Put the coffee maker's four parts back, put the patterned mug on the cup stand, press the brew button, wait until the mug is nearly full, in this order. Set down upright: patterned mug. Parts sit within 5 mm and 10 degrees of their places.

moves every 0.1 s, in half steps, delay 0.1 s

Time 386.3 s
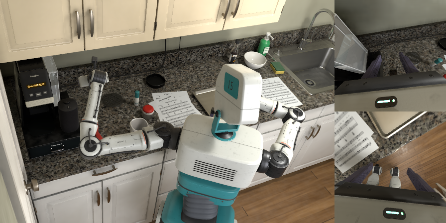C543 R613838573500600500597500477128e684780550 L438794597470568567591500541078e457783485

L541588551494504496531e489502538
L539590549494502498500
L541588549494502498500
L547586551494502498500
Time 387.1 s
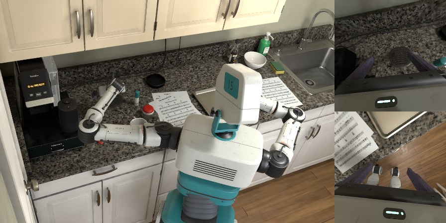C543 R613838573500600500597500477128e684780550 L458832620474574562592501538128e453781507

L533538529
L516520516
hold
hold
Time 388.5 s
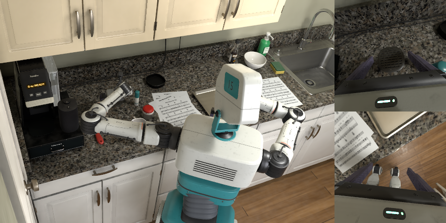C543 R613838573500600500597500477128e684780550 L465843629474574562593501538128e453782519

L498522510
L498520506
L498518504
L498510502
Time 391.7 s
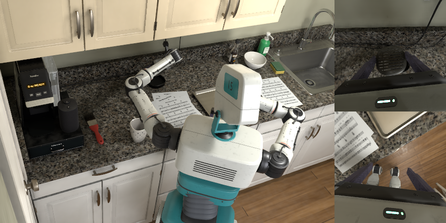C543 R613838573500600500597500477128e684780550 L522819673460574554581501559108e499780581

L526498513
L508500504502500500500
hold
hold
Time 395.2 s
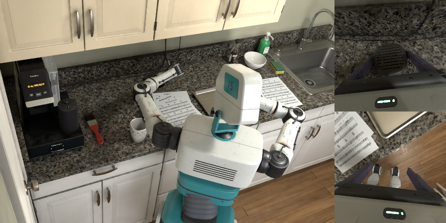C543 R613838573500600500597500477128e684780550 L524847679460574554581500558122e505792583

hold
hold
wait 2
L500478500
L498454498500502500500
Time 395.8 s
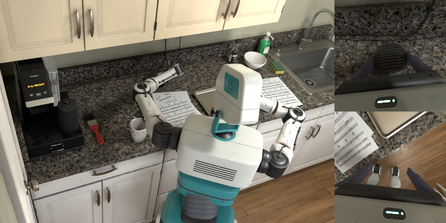C543 R613838573500600500597500477128e684780550 L524847679460574554581501558112e504791583

L498432496500508500500
L496424490500516500500
L489426470500526500500e431468470
L481434447500534500500e407474451
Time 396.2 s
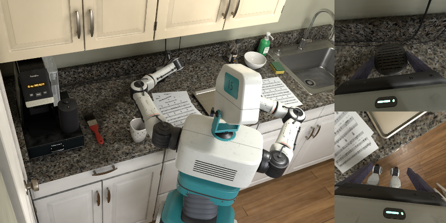C543 R613838573500600500597500477128e684780550 L523832677466574558586500551112e495785579

L474444427498538500500e396482433
L476450417498538500500e400486423
L486446412498538500500e416484422
L496440410498536500500
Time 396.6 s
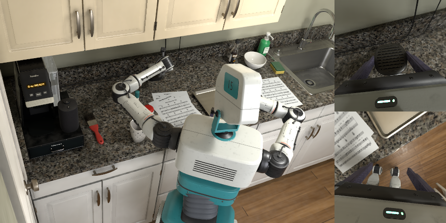C543 R613838573500600500597500477128e684780550 L518820661483574565597500525112e474782563

L505442408498536500500
L514448412498536500500
L514462426498530500500
L513474446498522500500
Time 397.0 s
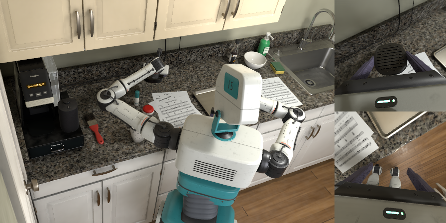C543 R613838573500600500597500477128e684780550 L519809644499574567600501501112e465781552

L509488472
L504496492
hold
hold
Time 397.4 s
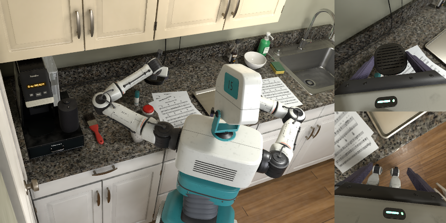C543 R613838573500600500597500476128e684780550 L521806636505574567600501491112e462780547

B499500501
B495500508
B486500520
B477499535
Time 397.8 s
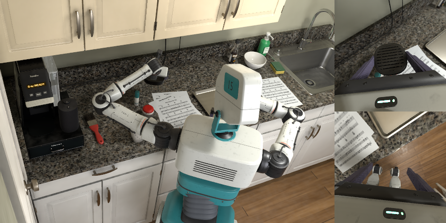C543 R612838573500600500597500477128e683780550 L520806635504575566600501492112e462780545

R496498496 L496496494 B468499548
B461498559
L498498498 B456497567
L498498496 B453497571
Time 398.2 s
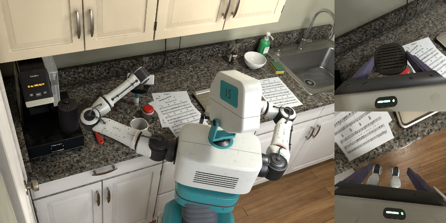C543 R595838560500600500600500493128e666780550 L493806607494574566600501509112e450780502

B452497573
B453497571
R500500500 B457497566
B462498558
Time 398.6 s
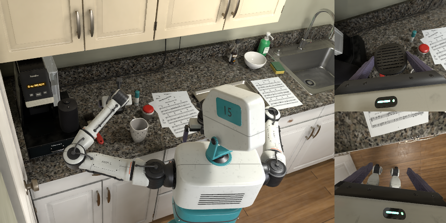C543 R575838539500600500599500515128e647780545 L465805563480574564595500530112e446780452

L502500504500500500500 B469498548
B477499535
B487499521
R502502504 L502502504
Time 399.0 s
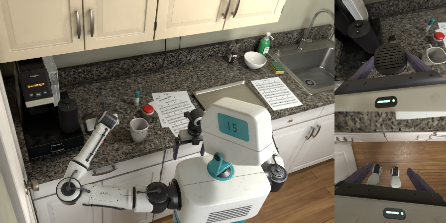C543 R566838525500600500596500528128e638780541 L454805534472574561591500542112e449780426

R502502504 L502502506
hold
hold
R500498498
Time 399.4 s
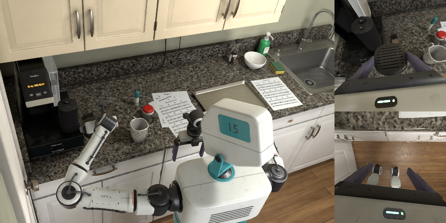C543 R566838526500600500596500529128e639780541 L454806534471574560591501543112e449780427

hold
hold
L482504490
L461508479
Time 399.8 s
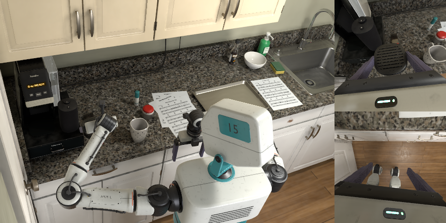C543 R566838525500600500596500529128e639780541 L454806534471574561591501542112e449781425

L439510470
L421512462
L413514462
L409514464
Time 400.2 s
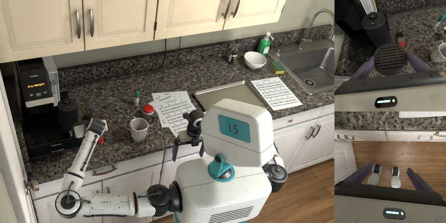C543 R566838525500600500596500529128e639780541 L442808528472574561591500542112e450782417

L407518473
L407520479
L406520485
L408518487
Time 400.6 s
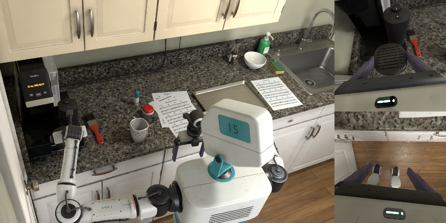C543 R566838525500600500596500529128e639780541 L419812521472574561591500542112e451783409

L428514490500500502500
L450510493
L476504497
hold
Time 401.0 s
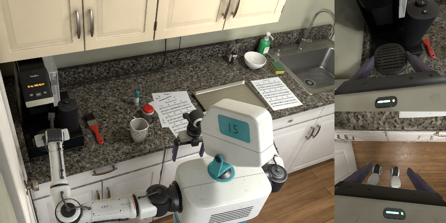C543 R566838525500600500596500529128e639780541 L406815519472574561591500542112e451783410

L500498500
hold
L498500504
L490504516
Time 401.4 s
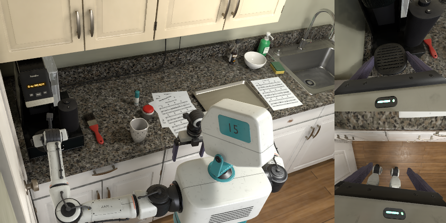C543 R566838525500600500596500529128e639780541 L405815519471574561591501542112e451783411

L481508533
L471512551
L466514559500500500500
Re500500498 L464514561e494496570
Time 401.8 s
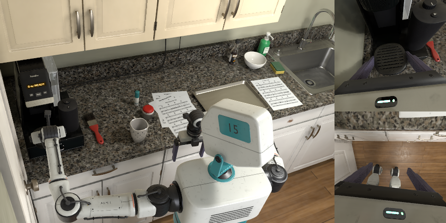C543 R566838525500600500596500529128e639780541 L400817528472575561591500542112e449783422

L464514559
L467510553
L475510545
L479506539
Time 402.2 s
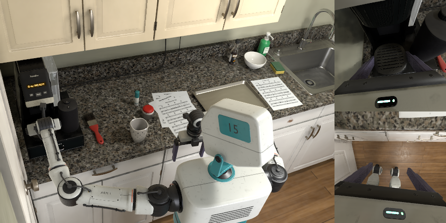C543 R566838525500600500596500529128e639780541 L393821540472575560591500542112e449783437

L483506536
L487508532
L489508528
L490510516
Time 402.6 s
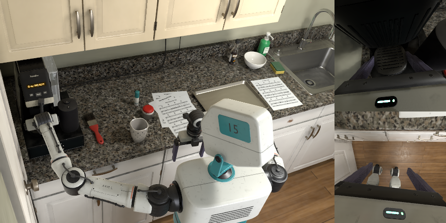C543 R566838525500600500596500529128e639780541 L389822547472575560591500542112e450783446

L496510508
L498506502
L500502500
hold
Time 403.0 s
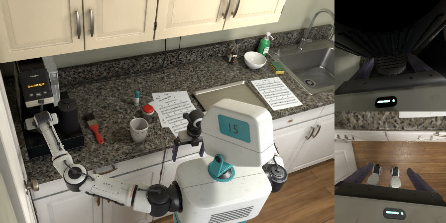C543 R566838525500600500596500529128e639780541 L388824549471574561591501542112e451784448

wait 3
L500502500
hold
hold
L500504502500502500514
L500504502500502500511
hold
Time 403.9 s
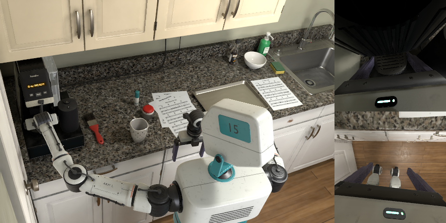C543 R566838525500600500596500529128e639780541 L388824549472574561591500541112e451784448

hold
L500500500
hold
L506494490
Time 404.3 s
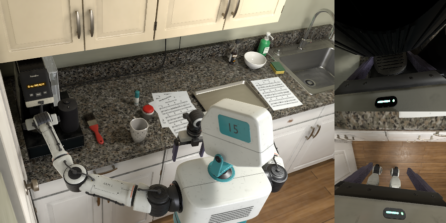C543 R566838525500600500596500529128e639780541 L388825549472574561591500541123e451784448

L513488474
L521482457
L525478449
L528476441
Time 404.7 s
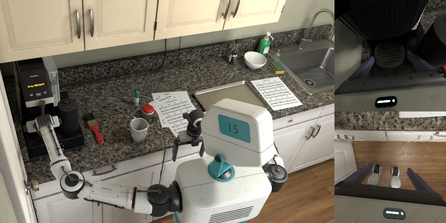C543 R566838525500600500596500529128e639780541 L392822543472574561591501541123e449784440

L528474433
L532468423
L536462417
L550464429502498500495
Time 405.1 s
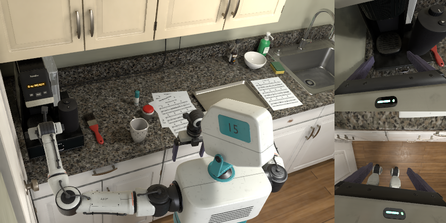C543 R566838525500600500596500529128e639780541 L399814525471574561591501542123e449783418

L569472458508496502500
L584484494512496504500
L593496521512500504500
L597502539510504504500
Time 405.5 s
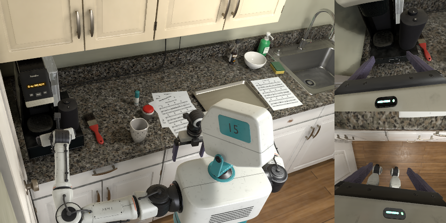C543 R566838525500600500596500529128e639780541 L416810522467568566590501544118e452782406

L595502543510506504500
L597500543510508504500
L599498541512510504500
L603498539512512504500
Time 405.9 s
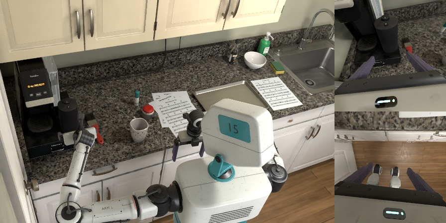C543 R566838525500600500596500529128e639780541 L435810530468562572591501540118e452782407

L605496537510512504500
L605496535510514504500
L605502533510516504500
L605508531512516504500
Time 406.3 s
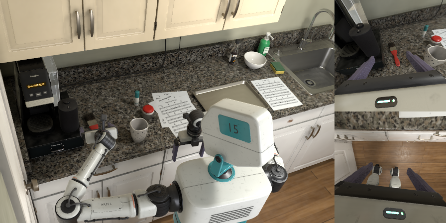C543 R566838525500600500596500529128e639780541 L460810538474554580595501530118e450784415

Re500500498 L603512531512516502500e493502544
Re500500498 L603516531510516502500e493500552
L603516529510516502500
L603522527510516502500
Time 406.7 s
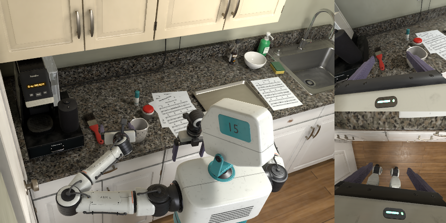C543 R566838525500600500596500529128e639780541 L480812544481547586598501521118e449784424

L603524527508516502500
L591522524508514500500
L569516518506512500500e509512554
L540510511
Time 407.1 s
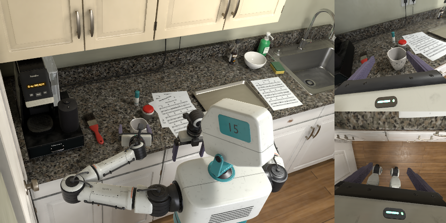C543 R566838525500600500596500529128e639780541 L502817550491541591600500509118e450789441

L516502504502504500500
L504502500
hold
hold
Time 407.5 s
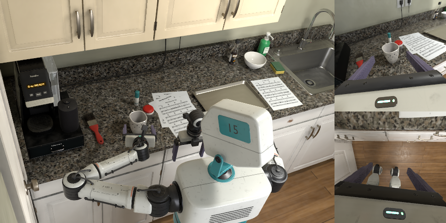C543 R566838525500600500596500529128e639780541 L504818551493540591600500508118e450789443

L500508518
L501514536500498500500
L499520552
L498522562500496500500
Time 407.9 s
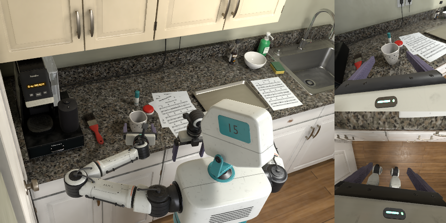C543 R566838525500600500596500529128e639780541 L504820558492540591600500509118e451791449

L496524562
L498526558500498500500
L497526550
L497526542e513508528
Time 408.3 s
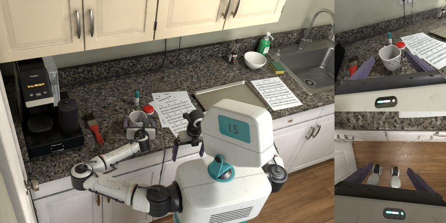C543 R566838525500600500596500529128e639780541 L504825569490541591599500510118e454794457

L497528536e513508524
L497530534e513512522
L497530530
L497524524
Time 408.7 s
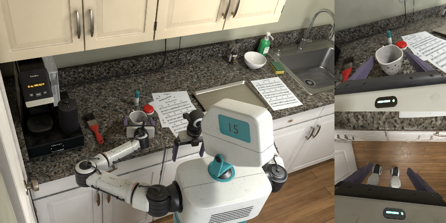C543 R566838525500600500596500529128e639780541 L503832578490541591599500510118e457797463

L498512514
hold
hold
L500500498500500500460
L500500500500500500460
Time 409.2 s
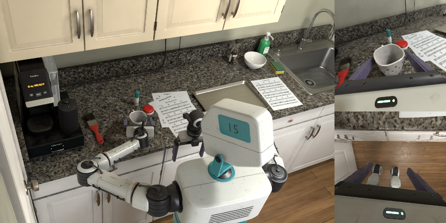C543 R566838525500600500596500529128e639780541 L503834580490541591599500510118e458798464

L500500500500500500460
hold
L500500500500500500460
L500500500500500500473
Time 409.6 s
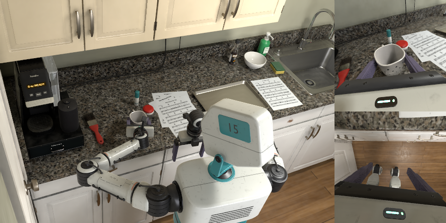C543 R566838525500600500596500529128e639780541 L503834580490540591599500511087e458798464

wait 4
L502480498
L500456492
L494434482
L485428470e481460473
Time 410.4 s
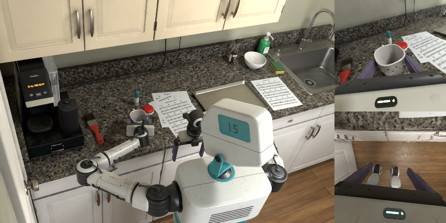C543 R566838525500600500596500529128e639780541 L503830579490541591599500510087e458796464

L469426457
L448432445500500500500
L428448436
L414464432500498500500
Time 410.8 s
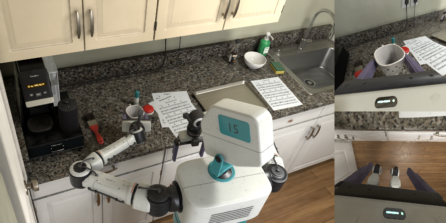C543 R566838525500600500596500529128e639780541 L496815570490541591599500510087e452788453

L408476433500496500500
L410480432502494500500
L410482430502494502500
L410486428500494502500
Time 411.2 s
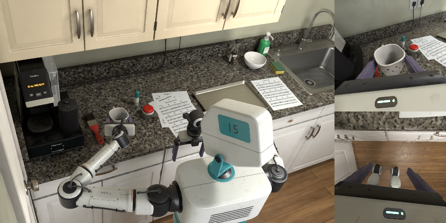C543 R566838525500600500596500529128e639780541 L477809555489541591599500513087e449785428

L412486428500492500500
L414486428502490500500
L412486432502488500500e526498415
L410486434500488500500e526502429
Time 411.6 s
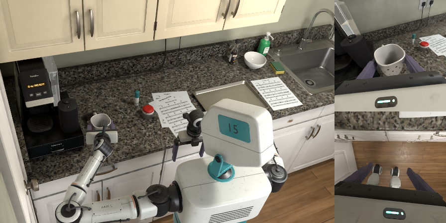C543 R566838525500600500596500529128e639781541 L456806538482540590598500519087e454783401

L404482441500486500500
L398482447500484502500
L393482457500484502500
L389482465500484500500
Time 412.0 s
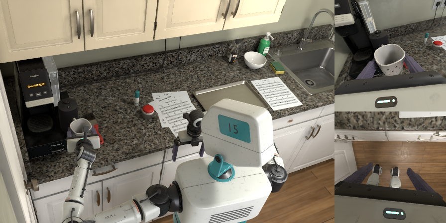C543 R566838525500600500596500529128e639780541 L437803526474540588596500528087e458783392

L391484473500484500500
L397486479500484500500e494504508
L418488484500488500500e492508514
L442490490500492500500
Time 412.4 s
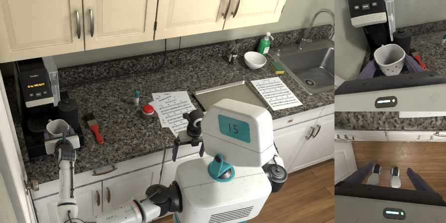C543 R566838525500600500596500529128e639780541 L414800520465540584592500538087e458782392

L470494493500494502500
hold
L500498500
L500500500
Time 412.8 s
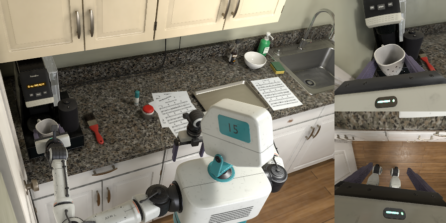C543 R566838525500600500596500529128e639780541 L406799519461540583591500542087e458783393

L500500504
L492502518
L481502539
L471504555
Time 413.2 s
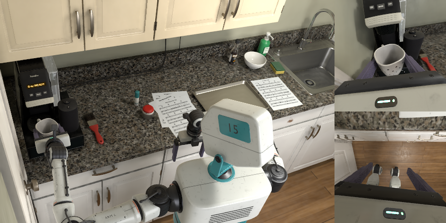C543 R566838525500600500596500529128e639780541 L405799520461540583591501542087e457783395

L468506563500500500500
L466506565
L464504565
L466504563
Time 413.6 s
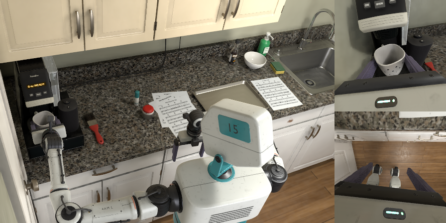C543 R566838525500600500596500529128e639780541 L398801534462541583591500542087e451783408

L468502559
L473500549
L481502539
L485504530
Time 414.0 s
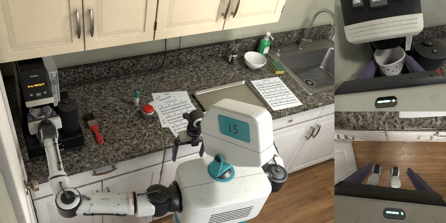C543 R566838525500600500596500529128e639780541 L391802547462541583591500542087e449784425

L489506524
L494510514
L498510504
L498508502
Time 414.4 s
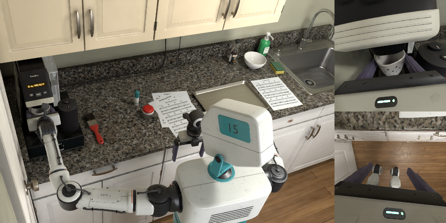C543 R566838525500600500596500529128e639780541 L389804551461540583591500542087e449785429

L500504502500502500500
hold
hold
L500504504498500500517
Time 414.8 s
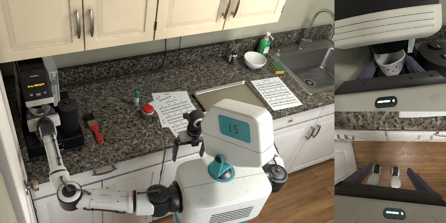C543 R566838525500600500596500529128e639780541 L389804551462540583591500542087e449785429

hold
hold
hold
hold
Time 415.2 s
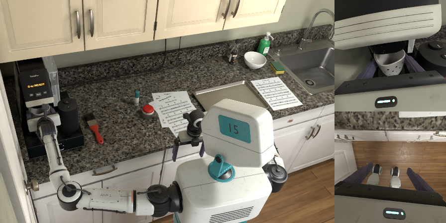C543 R566838525500600500596500529128e639780541 L389804552461540583591500542103e449785430

L500502498
L502500494
L507498480
L515496464
